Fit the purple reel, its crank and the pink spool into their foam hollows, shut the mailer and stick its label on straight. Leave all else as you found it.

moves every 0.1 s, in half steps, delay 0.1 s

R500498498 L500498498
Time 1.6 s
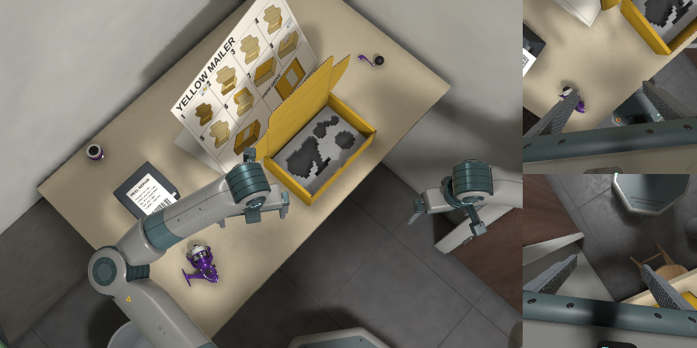C572 R593859341500600500401500485128e669827329 L483850337500600500599500515128e416818301

R500496498 L500496498
R500490498e498492500 L500490498e502492500
R500480498e498482500 L500480498e502482502
R500468498e498470500 L500468498e502470500
R500458498e498460500 L500456498e502460500
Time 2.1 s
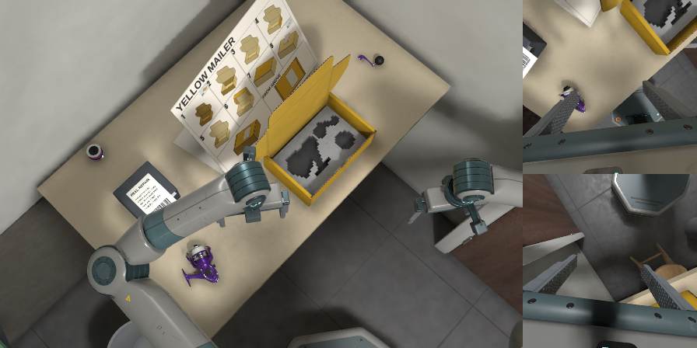C572 R593856341500600500401500485128e669824329 L483847337500600500599500515128e416815301

R500446498e498448502 L500444498e502448500
R498436498e497442504 L500436498e502442502
R498428498e497438506 L500430498e501438504
R500434498e497442504 L500436498e502444502
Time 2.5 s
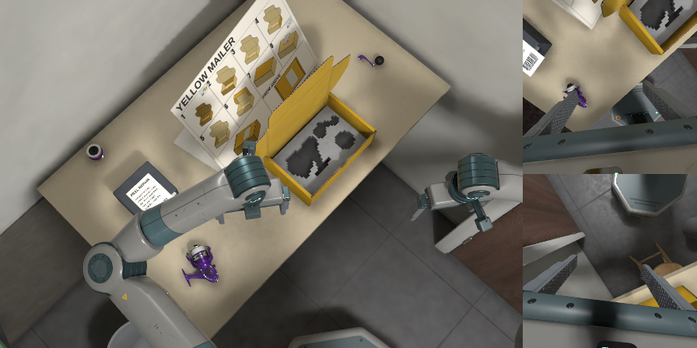C572 R593846341500600500401500485128e669816329 L483836337500600500599500515128e416806301

R500440498e498446502 L500440498e502446502
R500444498e498448500 L501444496e502448500
R500442498e498446500 L498442498e500446500
R498440498e498442500 L498440498e500444500
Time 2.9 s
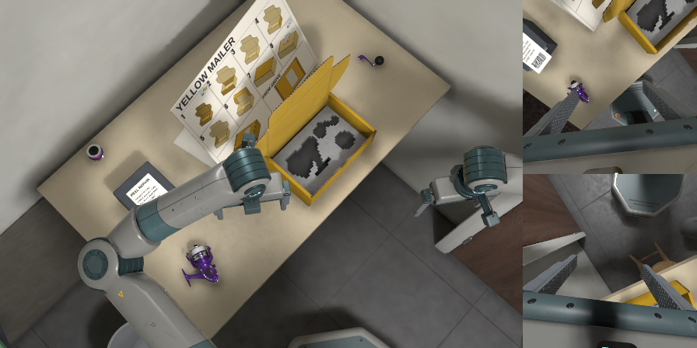C572 R593838341500600500401500485128e669807329 L484829337500600500599500515128e416797302

R499434496e498438502 L498434498e502440500
R499434496e498438502 L500434498e502438502
R500436498e498440502 L501438496e502440502
R500442498e500446500 L501442496e502444502
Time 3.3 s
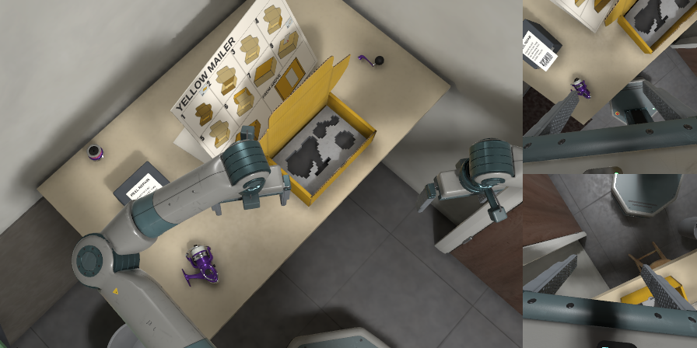C572 R593828341500600500401500485128e668797330 L483819337500600500599500515128e416788302

R500444498e500448500 L500444498e502448500
R500442498e498446500 L500442498e502444500
R500440498e498442500 L500440498e502442500
R500438498e498440500 L500438498e500440500
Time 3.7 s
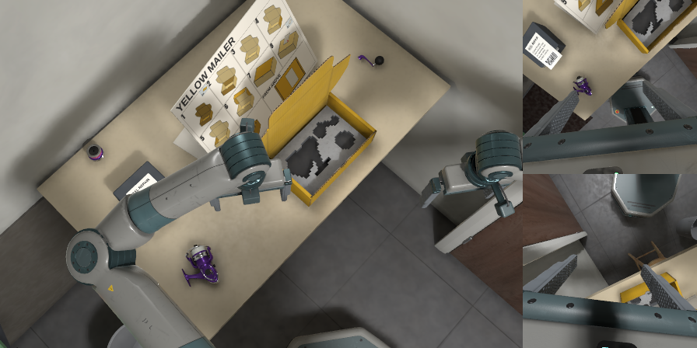C572 R593818341500600500401500485128e668788329 L483809337500600500599500515128e416779302

R501436496e498438502 L500436498e502438500
R501436496e498440502 L500436498e502440502
R500440498e498444502 L500442498e502446500
R500442498e498444502 L501442496e502446500
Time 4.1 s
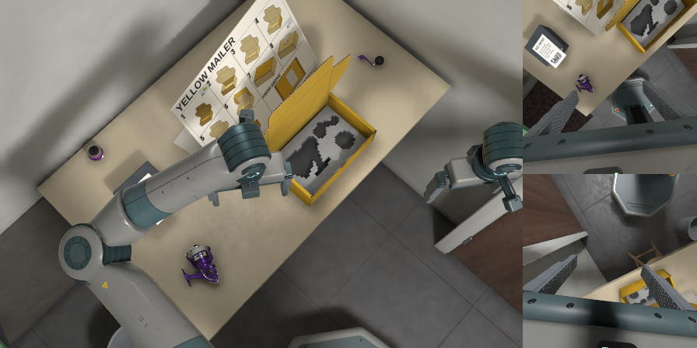C572 R593809341500600500401500485128e669778330 L483800337500600500599500515128e416769302

R498444498e498446500 L501444496e502448500
R498442498e498444500 L499440496e502444500
R498438498e498442500 L498438498e502442500
R500436498e498440500 L498438498e502440500
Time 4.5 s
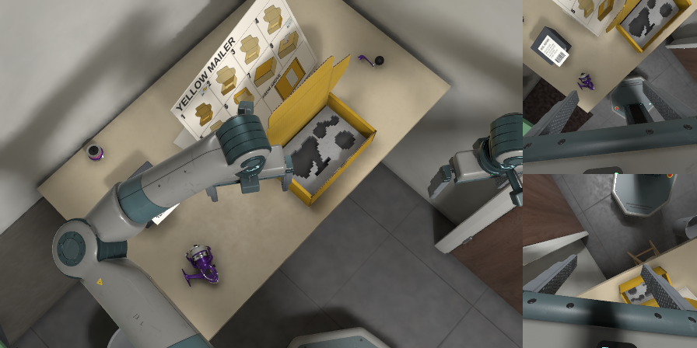C572 R593801341500600500401500485128e669769329 L483791337500600500599500515128e416760302

R501440496e500442500 L500440498e500442500
R501448496e500448498 L500448498e500448500
R501458496e500458498 L500458498e500456500
R500470498e500470498 L501470496e500470500
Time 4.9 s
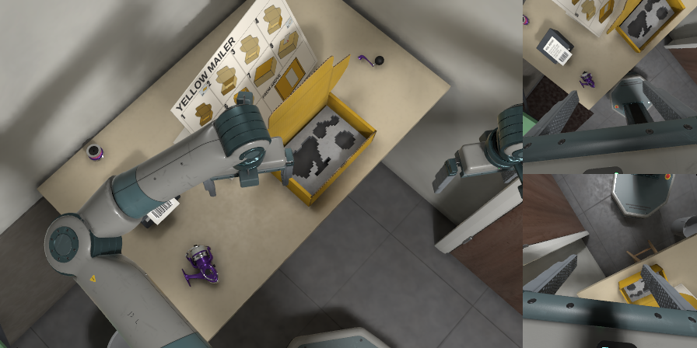C572 R593791341500600500401500485128e669760329 L483782337500600500599500515128e416751301

L501482496
hold
L500494498
hold
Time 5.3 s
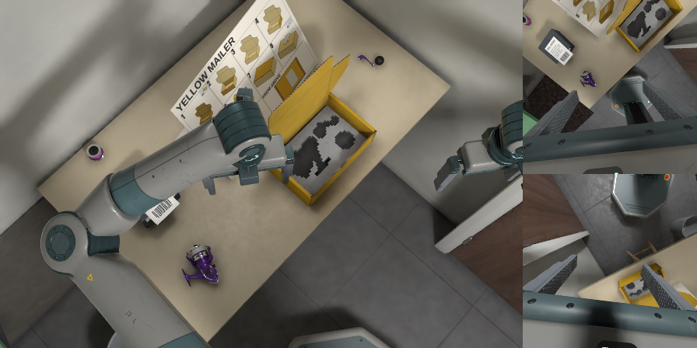C572 R593790341500600500401500485128e669758329 L483781337500600500599500515128e416749301

hold
B501501504
B504504516
B508509534
B511513550
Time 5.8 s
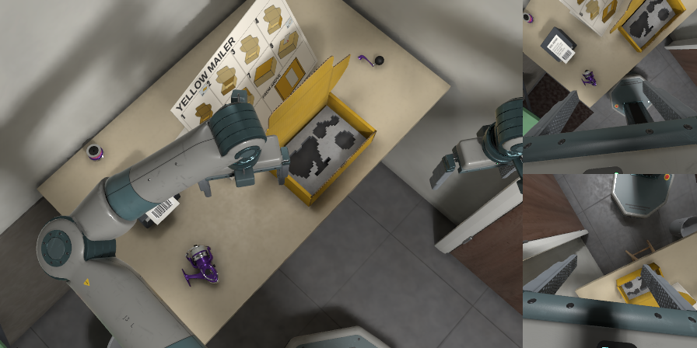C572 R583790345499600500402499479128e661758336 L474780334499600500598501521128e410749296

B513516559
R490496497 B514516561
B513515554
B509511541
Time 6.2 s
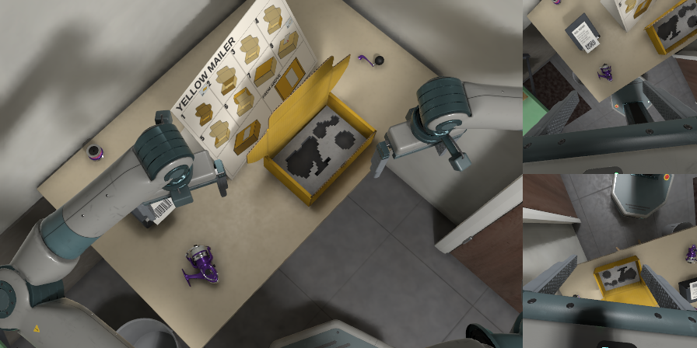C572 R551790353501600500407500463128e632758357 L446781324501600500593499537128e391749275

B505506523
B504497513
B510485517
B520472531
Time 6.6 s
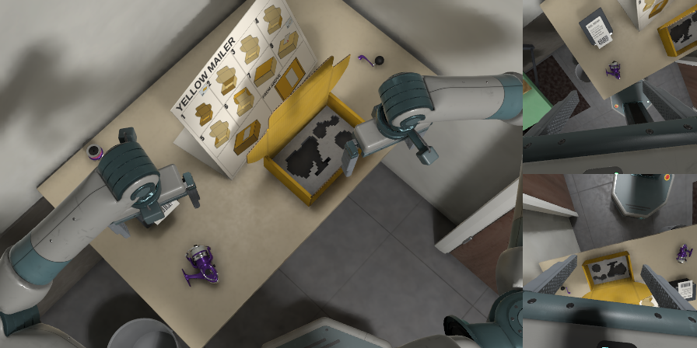C572 R547789354500600500409501459128e624758365 L443780320500600500591499541128e388749269

B528463543
B532459549
B531461546
B524468537
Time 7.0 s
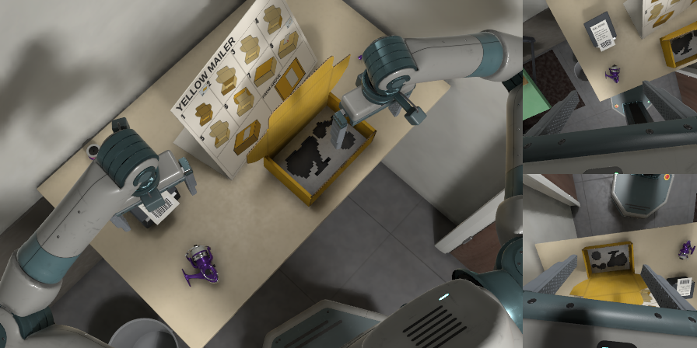C572 R539791375500600499415500447128e613758393 L440781328500600499585500553128e393749266

B514481523
hold
hold
hold
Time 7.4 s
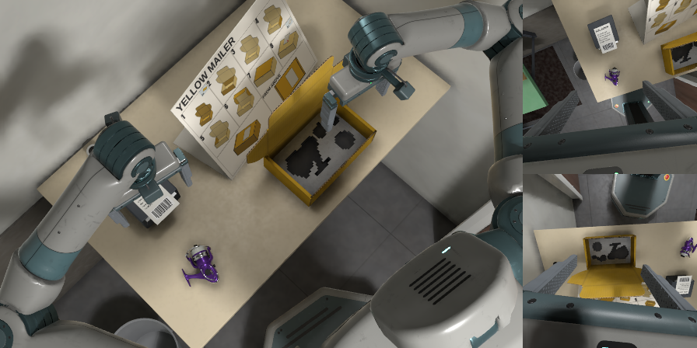C572 R536790378500600500417500444128e609758401 L439780327500600500583500556128e394749265

hold
hold
hold
hold
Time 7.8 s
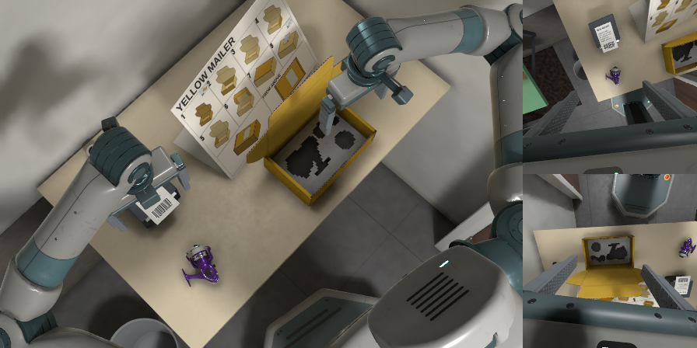C572 R536790379500600499417500444128e610758401 L439781328500600500583500556128e394749265

hold
hold
hold
hold
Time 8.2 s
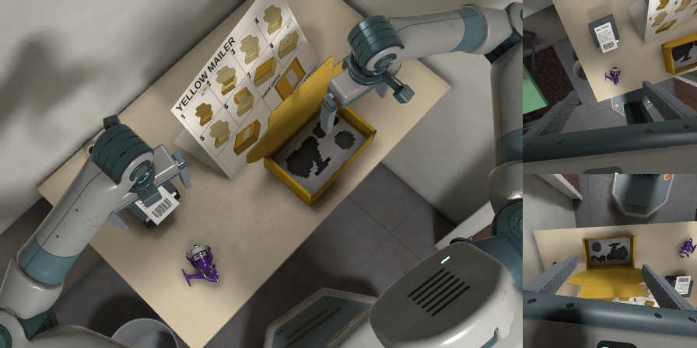C572 R536790378500600500417500444128e610758401 L439781327500600500583500556128e394749265

hold
hold
R508512506500492500497e514494498
R513528517500484500490e540488497
